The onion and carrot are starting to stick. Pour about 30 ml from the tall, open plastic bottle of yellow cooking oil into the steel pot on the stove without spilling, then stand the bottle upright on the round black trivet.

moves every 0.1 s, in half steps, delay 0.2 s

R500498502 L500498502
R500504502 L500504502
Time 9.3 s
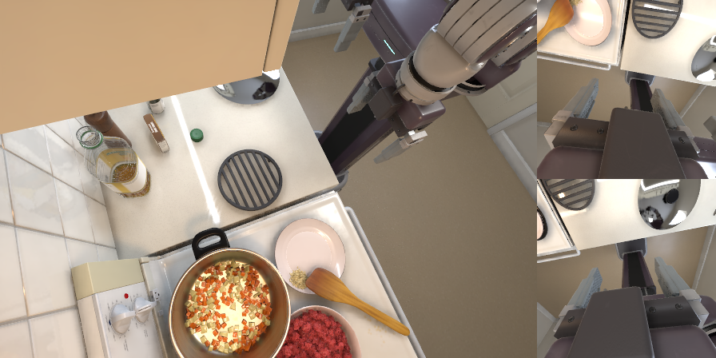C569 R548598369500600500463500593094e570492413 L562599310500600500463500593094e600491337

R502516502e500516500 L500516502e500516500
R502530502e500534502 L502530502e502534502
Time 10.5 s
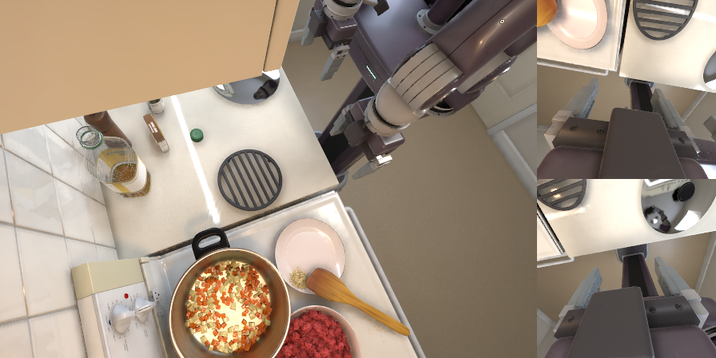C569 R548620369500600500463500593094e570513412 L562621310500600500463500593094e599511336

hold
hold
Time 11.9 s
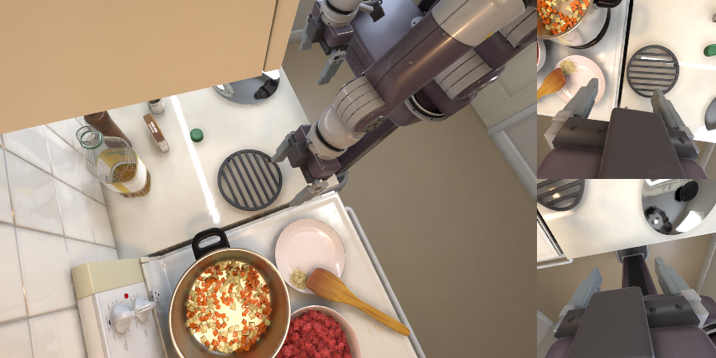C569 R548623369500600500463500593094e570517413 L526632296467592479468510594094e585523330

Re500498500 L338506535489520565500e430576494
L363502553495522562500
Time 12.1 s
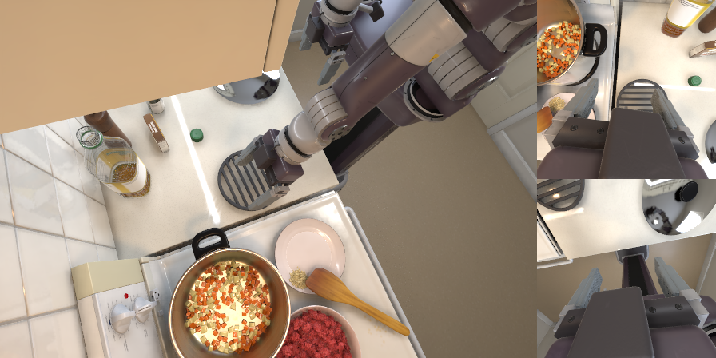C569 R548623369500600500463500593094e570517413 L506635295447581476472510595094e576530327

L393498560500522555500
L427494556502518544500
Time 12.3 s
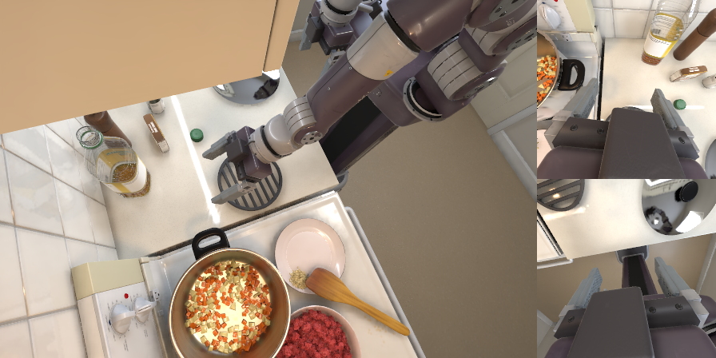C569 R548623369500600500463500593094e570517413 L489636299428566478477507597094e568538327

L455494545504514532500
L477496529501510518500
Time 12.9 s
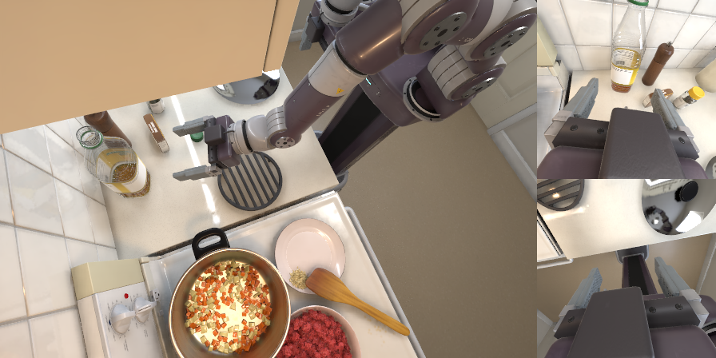C569 R548623369500600500463500593094e570517413 L473635310410543490489501599094e558551328

L496500501
L482504499501500506500
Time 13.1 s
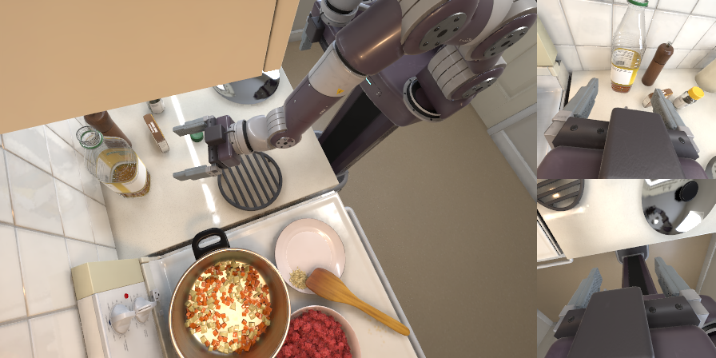C569 R548623369500600500463500593094e570517413 L473635310410542490489500599094e558551328

L463510496500500510500
L441518490497500515500
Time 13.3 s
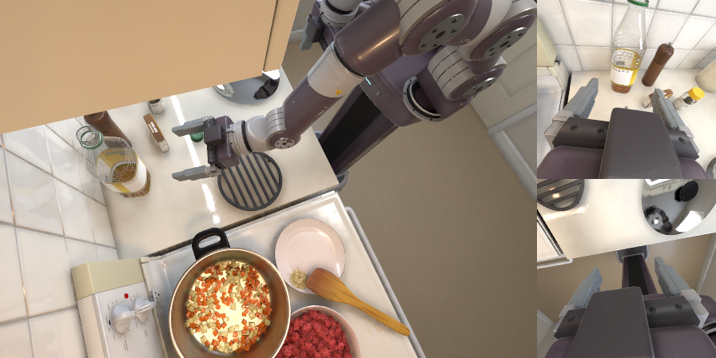C569 R548623369500600500463500593094e570517413 L472636310410542490489500599094e557551328

L427526489497500517500
L421532488497500519500
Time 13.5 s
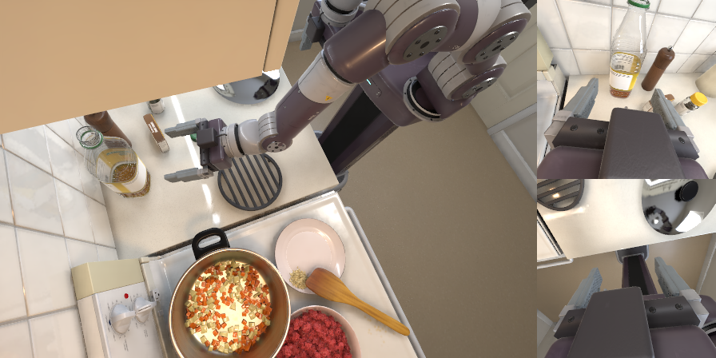C569 R548623369500600500463500593094e570517413 L467637309408538490489500599094e555555327

L419534490497500519500
L423530491497498519500
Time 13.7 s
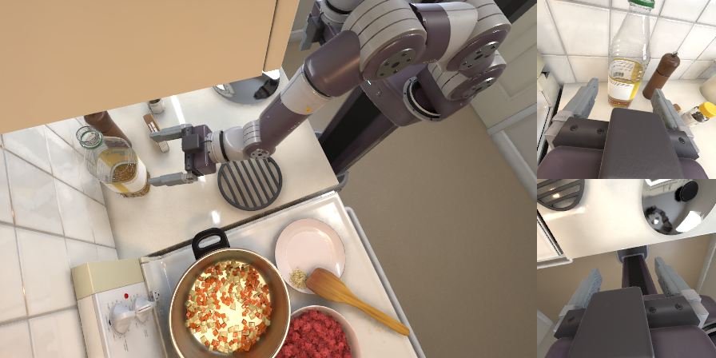C569 R548623369500600500463500593094e570517413 L458641308406532490489500599094e551563326

L434526493497498517500
L444522496498500511500
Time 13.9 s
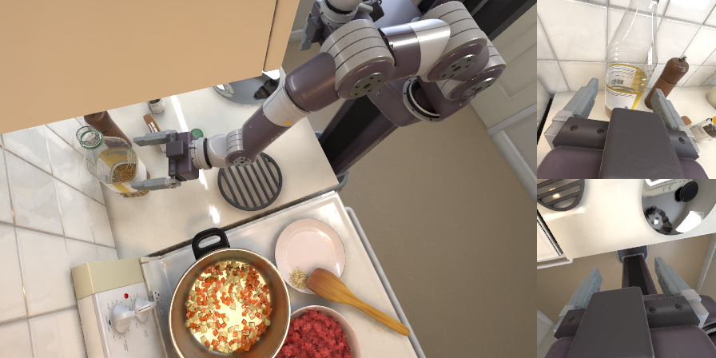C569 R548623369500600500463500593094e570517413 L448645307404525489489500599094e546574326

L457516497499500506500
L471508499
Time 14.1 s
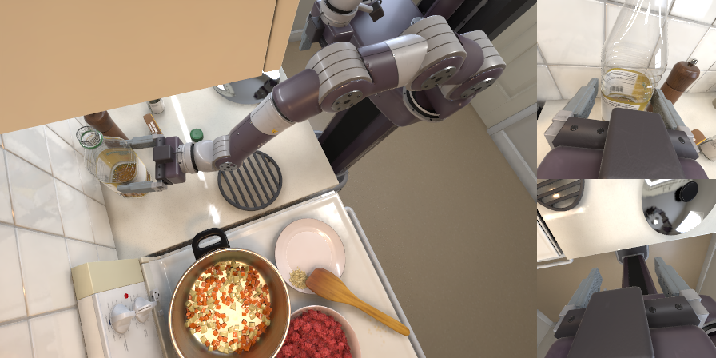C569 R548623369500600500463500593094e570517413 L441648306403520489488500599094e544584326

L484504499
L494500501
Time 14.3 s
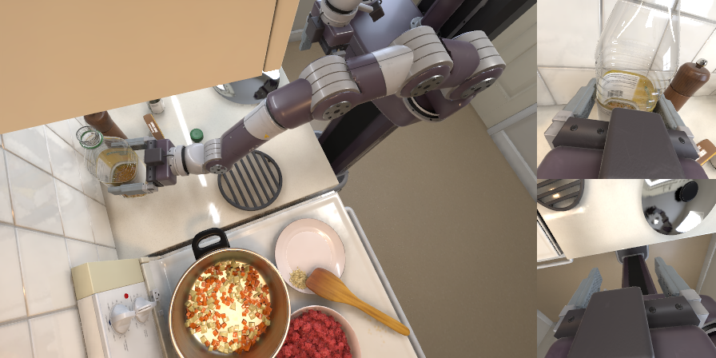C569 R548623369500600500463500593094e570517413 L437650305402518489489500599094e543592326

hold
L500496502
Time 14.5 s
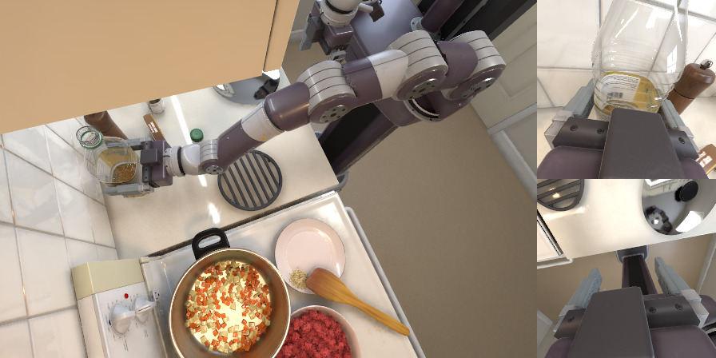C569 R548623369500600500463500593094e570517413 L435650305402518489488500599094e542595326

hold
L502498502500500502479
hold
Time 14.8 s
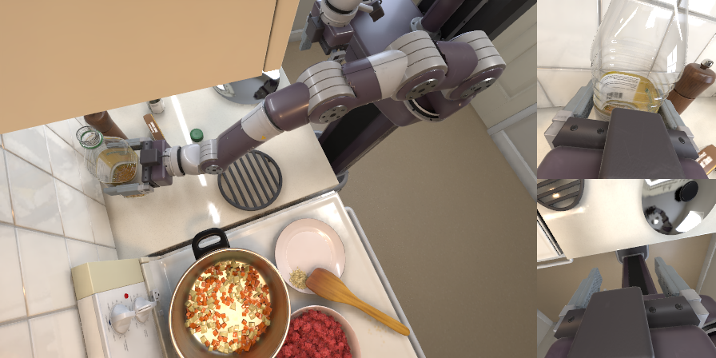C569 R548623369500600500463500593094e570517413 L435650305402518489488500599094e542595327

hold
hold
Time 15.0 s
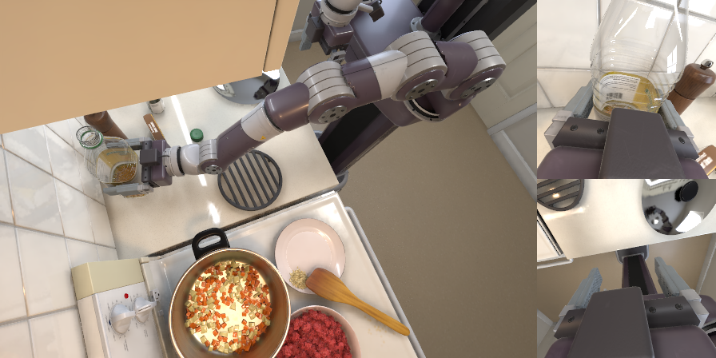C569 R548623369500600500463500593094e570517413 L435650305402517489488500599089e542596327

hold
hold
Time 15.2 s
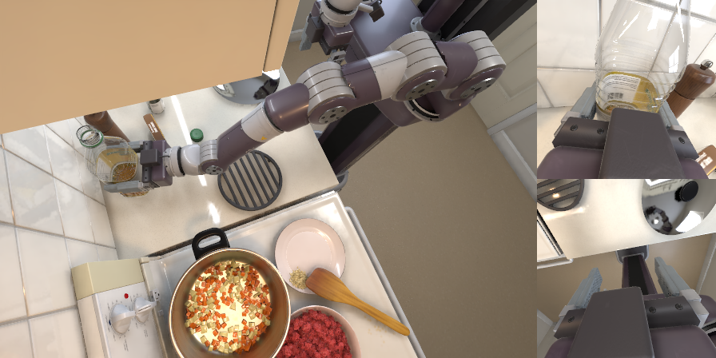C569 R548623369500600500463500593094e570517413 L435650305402517489488499599081e542596327

L500494502500500498490
L502482502
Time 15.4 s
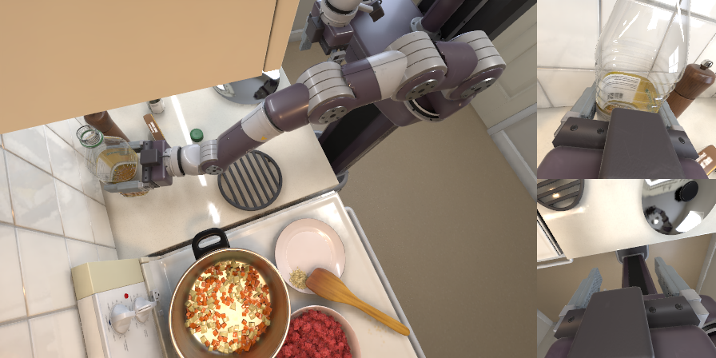C569 R548623369500600500463500593094e570517413 L435650305402517489488499599081e542596327

L504464501
L511444502500498502500
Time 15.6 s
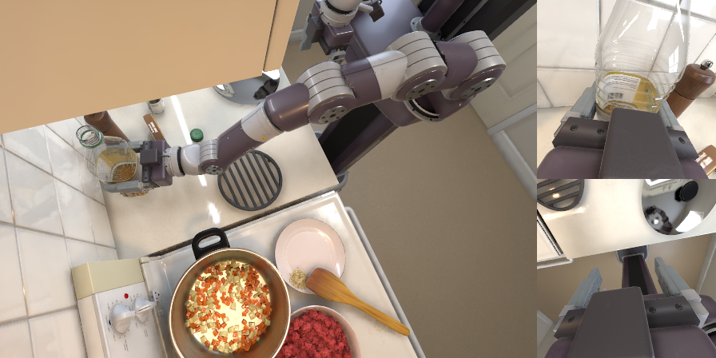C569 R548623369500600500463500593094e570517413 L435650305402518489488500599081e542595327

L519434507502494502500
L537424512509486503500
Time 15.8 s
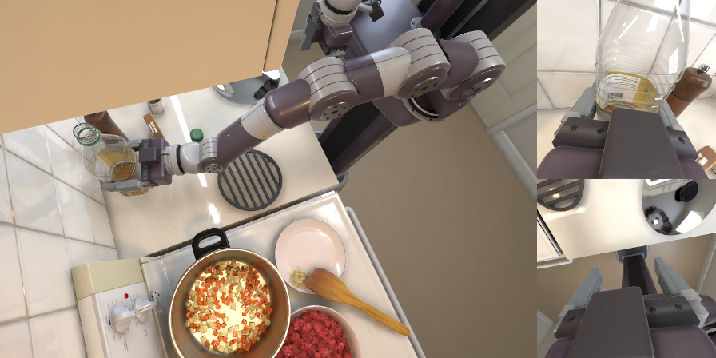C569 R548623369500600500463500593094e570517413 L435647305402518489488500599080e542591327

L549426512515480505500
L550444509521480506500
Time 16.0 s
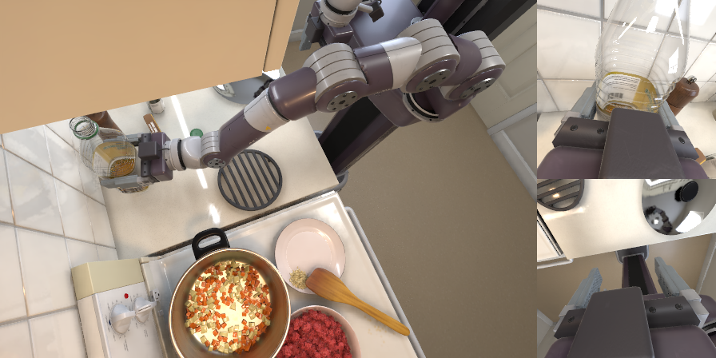C569 R548623369500600500463500593094e570517413 L437641305403518487486499599080e543583327

L546462506528482509500
L540474499528484511500
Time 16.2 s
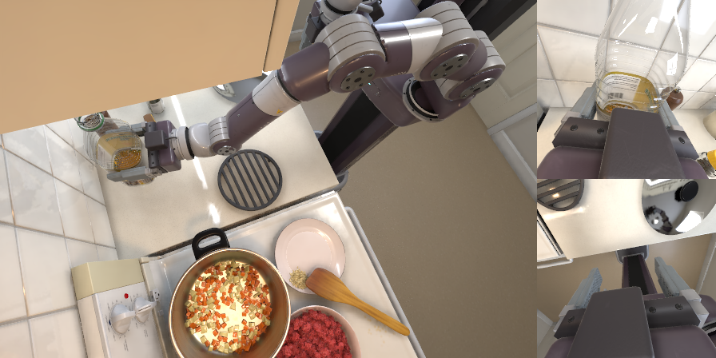C569 R548623369500600500463500593094e570517413 L443633307404518480479493597080e545573330

L536480496528484511500
R502498502 L534484496530486511500
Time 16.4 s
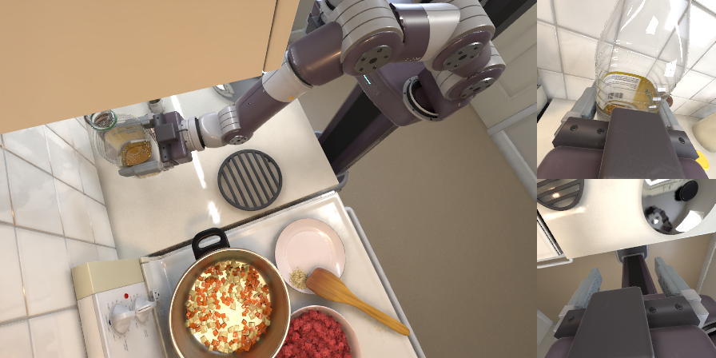C569 R548623369500600500463500593094e570517413 L448629307405517476473482594080e547566332

L532484494531486513500
L531486490531486515500
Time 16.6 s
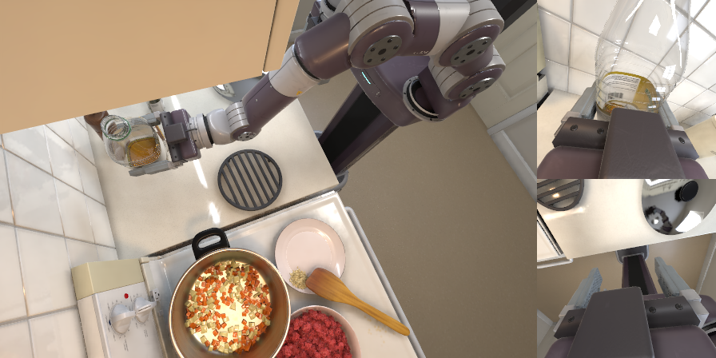C569 R548623369500600500463500593094e570517413 L452627306405517472468471590080e549563333

L530486487529488515500
L529490483529490515500
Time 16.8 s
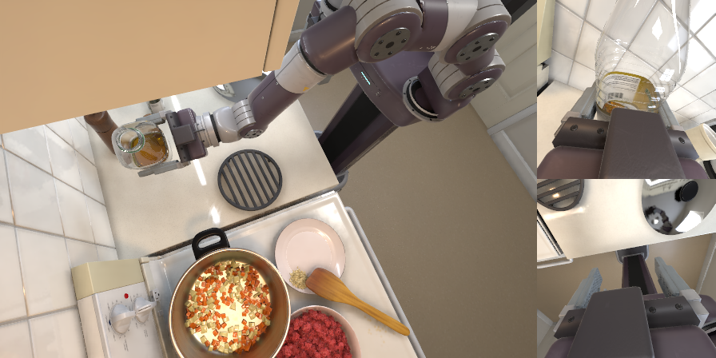C569 R548623369500600500463500593094e570517413 L456626306406516469465459584080e550561333

L529490479531490517500
L528492475529490517500
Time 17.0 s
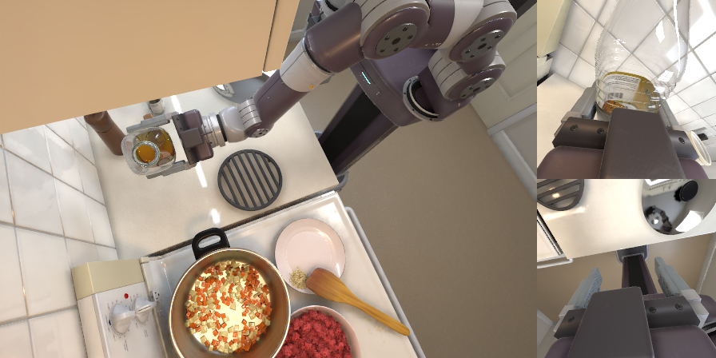C569 R548623369500600500463500593094e570517413 L459625304407515467464448577080e551559333

L527490471529490517500
L527492469529492517500
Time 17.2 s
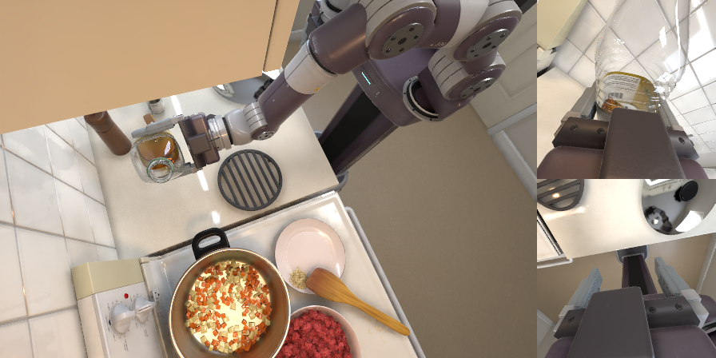C569 R548623369500600500463500593094e570517413 L462624302407514465465436569080e552559332

L526494465530494519500
L526496461530496519500
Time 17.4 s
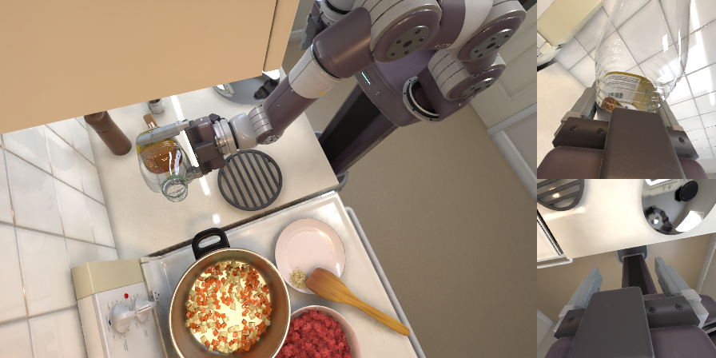C569 R548623369500600500463500593094e570517413 L465623298408512463467427559080e553558330

L525496457527496517500
L527496455527498517500
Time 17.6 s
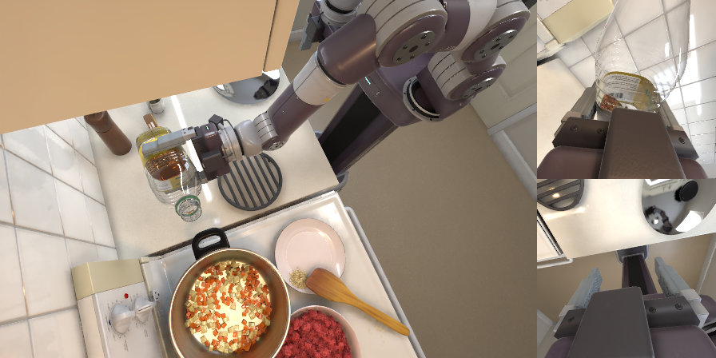C569 R548623369500600500463500593094e570517413 L467623294408510462471418550080e555558328

L524498453530500519500
L522500453527498517500
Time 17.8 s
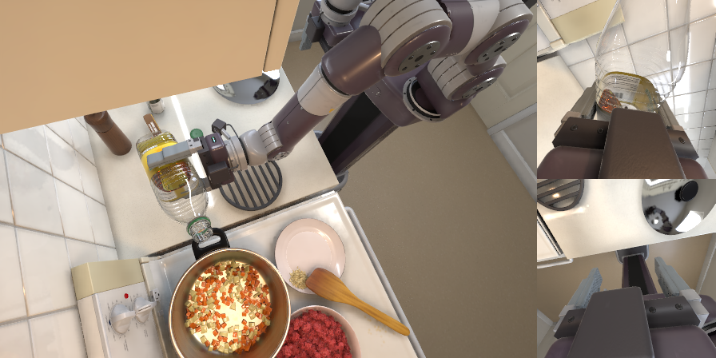C569 R548623369500600500463500593094e570517413 L470623290408508462476412540080e556559324

L521502456523498516500
L518502462521500515500
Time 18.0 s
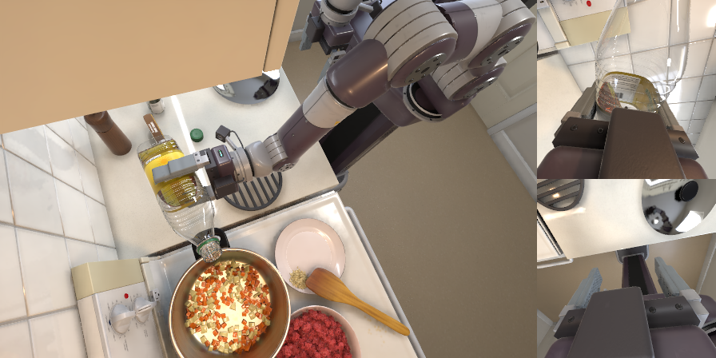C569 R548623369500600500463500593094e570517413 L472623284407506463482406529080e557560320

L515500469518500511500
L512498474514500510500
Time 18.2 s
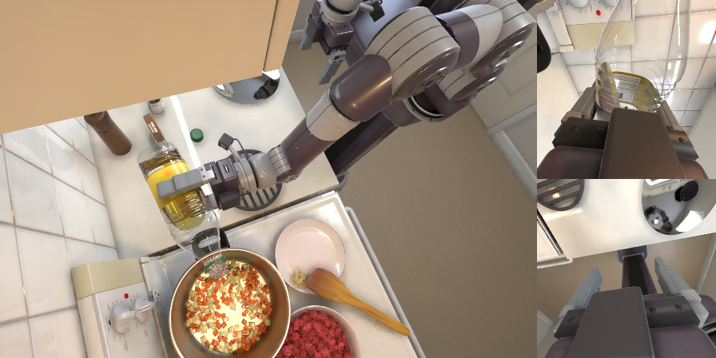C569 R548623369500600500463500593094e570517413 L474624279407504463488403520080e558561317

L511500480510500508500
L508500488507500505500
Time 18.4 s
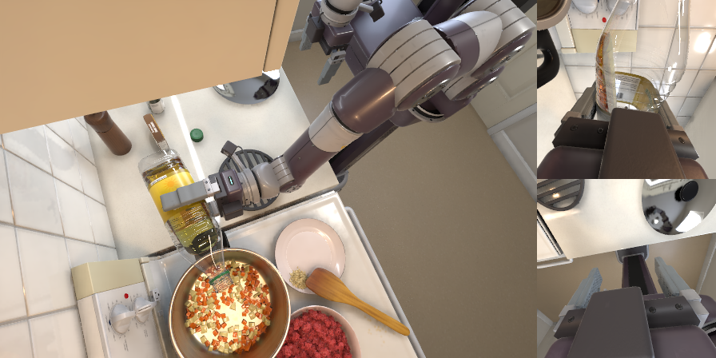C569 R548623369500600500463500593094e570517413 L476624275407503463492401513080e559563314

L505498493505500503500
L502496498
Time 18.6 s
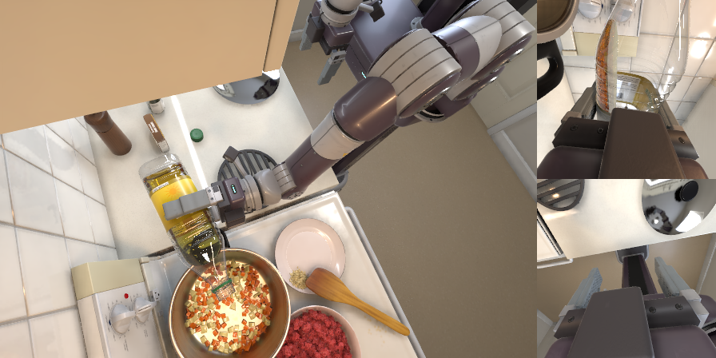C569 R548623369500600500463500593094e570517413 L476624272407501464495400508080e560564312

hold
hold
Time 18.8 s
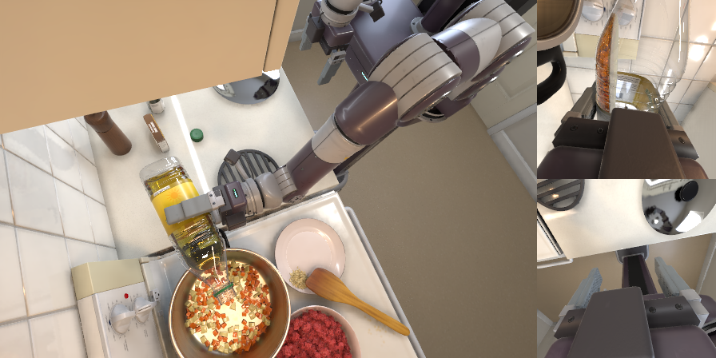C569 R548623369500600500463500593094e570517413 L477625271407501464496400506080e560564311

hold
hold
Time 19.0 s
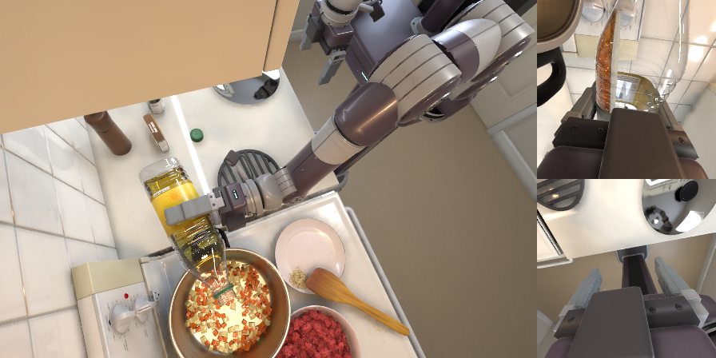C569 R548623369500600500463500593094e570517413 L477624271407501464497400506080e560564311

L503496504
L503494506
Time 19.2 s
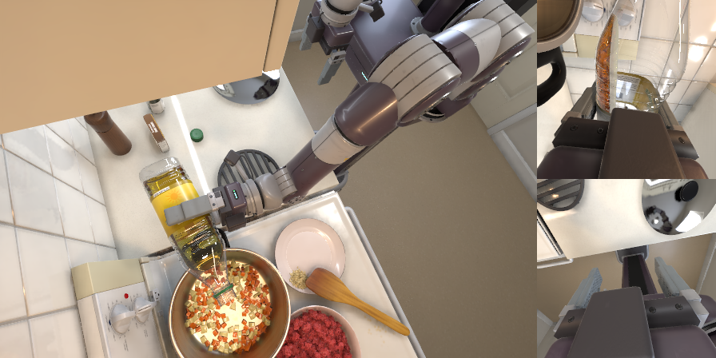C569 R548623369500600500463500593094e570517413 L477624271407501464496400506080e560564311

hold
hold
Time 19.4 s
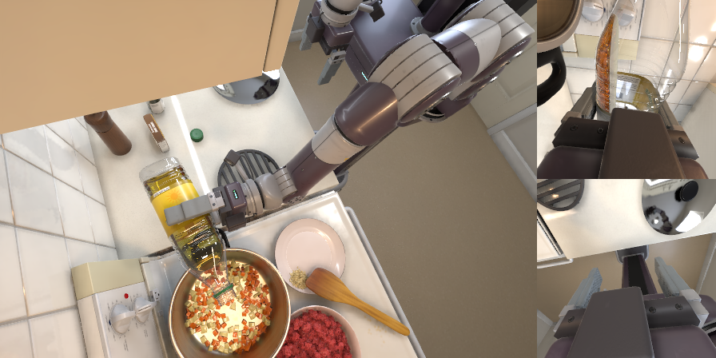C569 R548623369500600500463500593094e570517413 L477624271407501464496400506080e560564311

hold
L503496504504500501500
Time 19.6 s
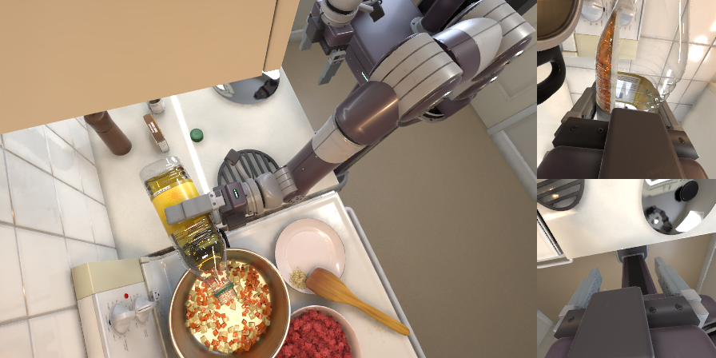C569 R548623369500600500463500593094e570517413 L477624271407501464496400506080e560564311

L503496504507500503500
L502494502507500505500
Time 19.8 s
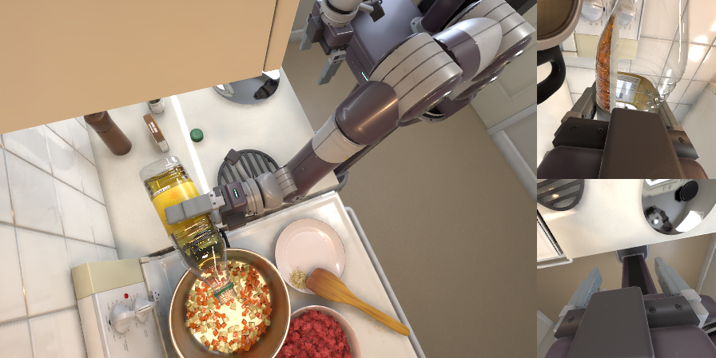C569 R548623369500600500463500593094e570517413 L477624271407501464496400506080e560564311

L500492502509500506500
L502490502512500508500
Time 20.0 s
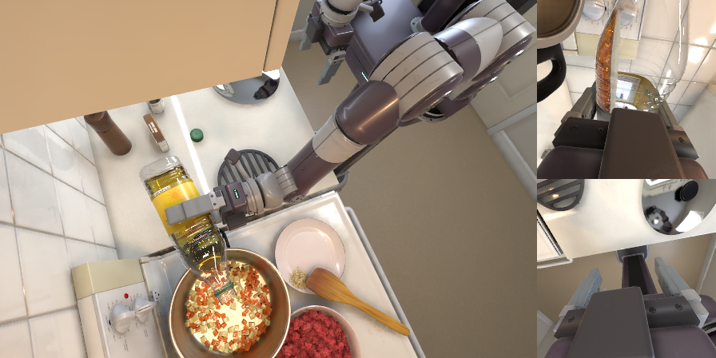C569 R548623369500600500463500593094e570517413 L477624271407501464497400504080e560564311

L502488502510500508500
L502486502509500506500
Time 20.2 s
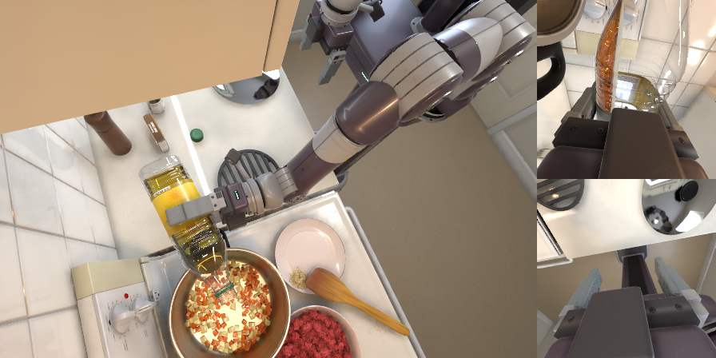C569 R548623369500600500463500593094e570517413 L477624271407500464500400500080e560564311

L502486502509500506500
L504486501507500505500
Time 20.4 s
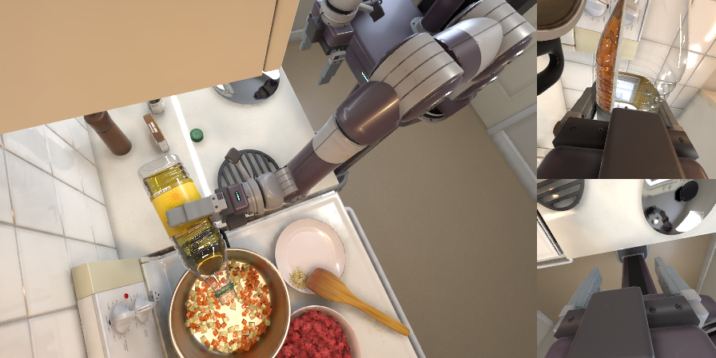C569 R548623369500600500463500593094e570517413 L477623271407499464503400496080e560564311

L502488502505500503500
L502492502
